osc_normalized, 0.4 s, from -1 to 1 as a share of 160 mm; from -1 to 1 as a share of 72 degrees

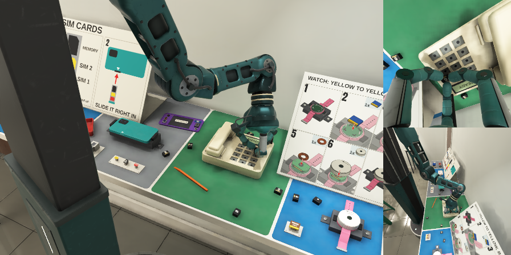R 410 -122 52, 0 0 -100, 64 77 0, 14, tips 0 -17 136, 10 6 136, -14 8 137. Base. Camera -268 -554 734, 55 57 -61, 72 -69 0

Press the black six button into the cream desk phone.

[-0.005, 0.006, -0.030, 0.019, 0.011, -0.007, 1.00, 0.000, 0.000, 0.000, -0.019, -0.006, -0.014, 0.006, -0.006, -0.006, 0.000, 0.000, 0.000]
